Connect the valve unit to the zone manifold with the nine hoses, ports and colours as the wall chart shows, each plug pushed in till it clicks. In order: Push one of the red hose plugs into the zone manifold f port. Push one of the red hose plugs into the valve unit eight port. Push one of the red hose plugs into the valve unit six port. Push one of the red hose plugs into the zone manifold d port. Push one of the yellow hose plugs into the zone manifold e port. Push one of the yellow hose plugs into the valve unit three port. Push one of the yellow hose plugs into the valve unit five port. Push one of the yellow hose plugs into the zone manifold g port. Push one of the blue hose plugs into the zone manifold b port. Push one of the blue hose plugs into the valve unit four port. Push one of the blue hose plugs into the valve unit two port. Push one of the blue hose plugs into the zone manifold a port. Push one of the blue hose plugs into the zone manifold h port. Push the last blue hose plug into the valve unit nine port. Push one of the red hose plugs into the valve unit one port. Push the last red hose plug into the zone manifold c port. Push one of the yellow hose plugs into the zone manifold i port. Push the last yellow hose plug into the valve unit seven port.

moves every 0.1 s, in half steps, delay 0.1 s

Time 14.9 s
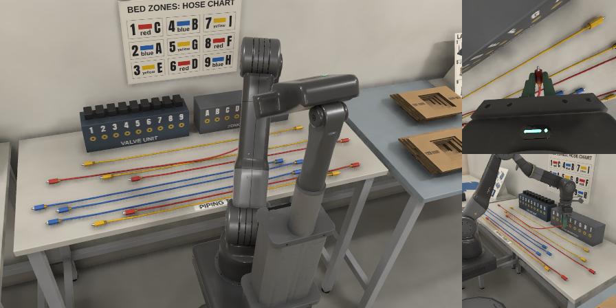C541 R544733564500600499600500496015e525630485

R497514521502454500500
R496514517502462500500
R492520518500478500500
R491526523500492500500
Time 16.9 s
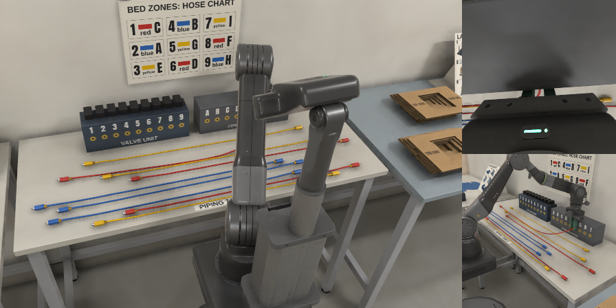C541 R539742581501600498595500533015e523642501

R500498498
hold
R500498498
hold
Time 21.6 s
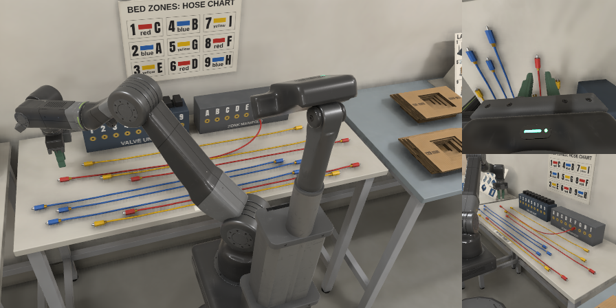C541 R376738496501600500468501595025e452645453

R501524498500498502500
hold
R502498500
hold
hold
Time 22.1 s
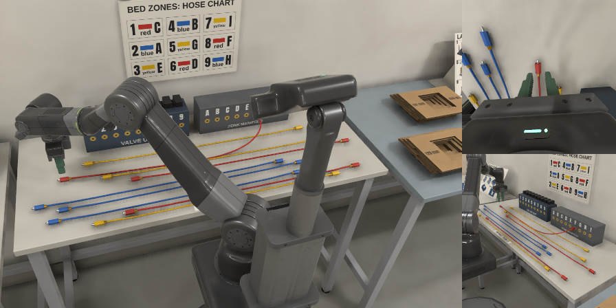C541 R375743495500600500467500594025e449647453

hold
R504498499
R504498501
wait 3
R503514495500504500500
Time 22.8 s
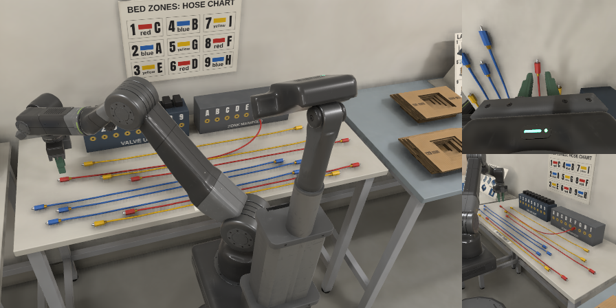C541 R375743496500600500467500594025e449647454

R503530493500508500500
R503540495500508500500
R503542497500508502500
R503536497
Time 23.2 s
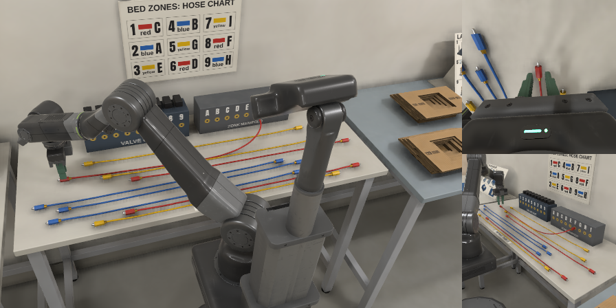C541 R375750495500600500472500596025e448649454

R503526497
R502514500500500500500
R502502500
hold
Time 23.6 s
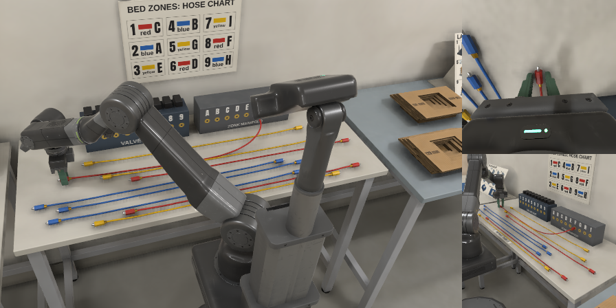C541 R375755495500600500473500596025e446651454

R501496498500500500475
hold
R502498500
hold
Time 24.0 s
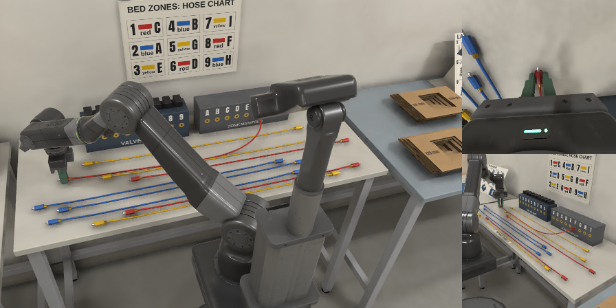C541 R375755495500600500473500596015e446651454

hold
hold
R506478501
R509458502500502500500
R511440504500510500500
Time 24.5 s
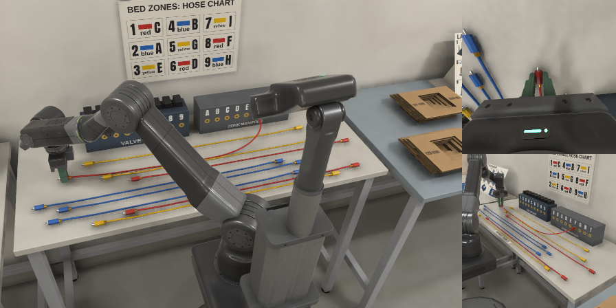C541 R376752495500600500473500596015e446650454

R515432505500520500500
R532428513500528500500
R550432521500534500500
R571448531500538500500
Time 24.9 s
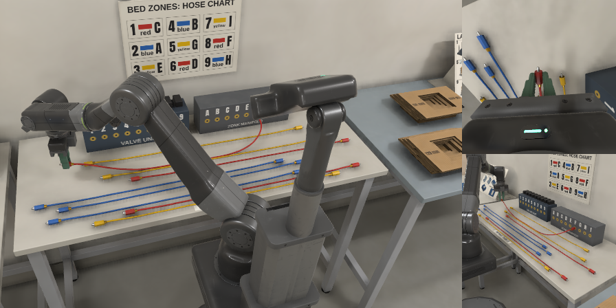C541 R381738497500600500490500599015e453644454

R585468540500540500500
R594486544500542500500
R599496545500542498500
R599500545500542498500
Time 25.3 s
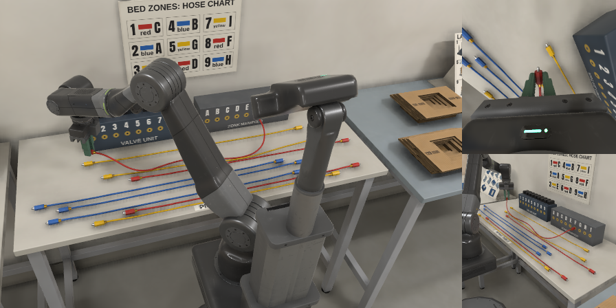C541 R399732506499600500521501598015e465635456

R599500545500544500500
R601500546502544500500
R602500548501542498500
R599500547500542498500
